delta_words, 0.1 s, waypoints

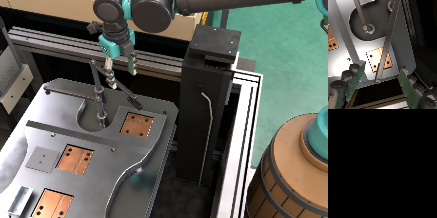R -122 760 687, 0 100 0, 71 0 71, 64. Camera 990, 0 80 60, 100 0 0

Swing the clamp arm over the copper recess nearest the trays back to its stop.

R left 6 down 19 away 6 tipaway 0 close 17
